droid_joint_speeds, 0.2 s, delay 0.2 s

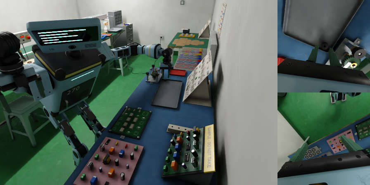R joints 29 123 32 104 130 -105 30, 379 -395 345, 0 0 -100, 0 100 0, 110. L joints 71 88 -37 83 -92 91 -64, 419 641 49, 0 0 -100, -85 -52 0, 34. Torso joints 329. Base. Camera 1027 -575 682, -51 69 -51, 81 59 -2

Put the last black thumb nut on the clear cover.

[0.00, 0.00, 0.00, 0.00, 0.00, 0.00, 0.00, 0.00, -0.09, 0.01, -0.06, 0.03, 0.03, -0.15, 0.07, 0.69, 0.000, 0.000, 0.000, 0.00]
